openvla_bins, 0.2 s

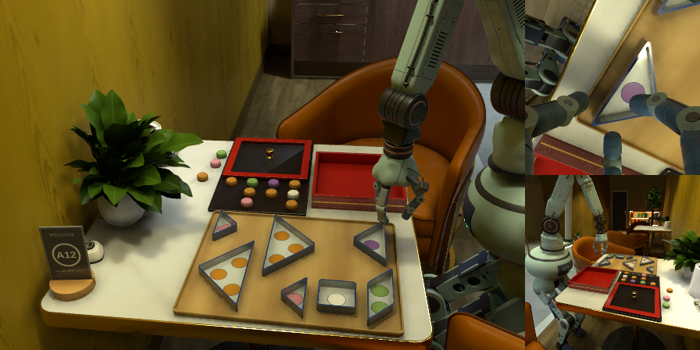R 283 84 1211, 2 86 50, -99 -5 12, 40, tips 0 -32 147, 23 13 147, -23 13 147. Base. Camera 1538, -2 -86 -50

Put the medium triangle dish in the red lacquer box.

128 128 128 128 128 128 45 128 129 126 121 124 125 135 124 125 128 128 128
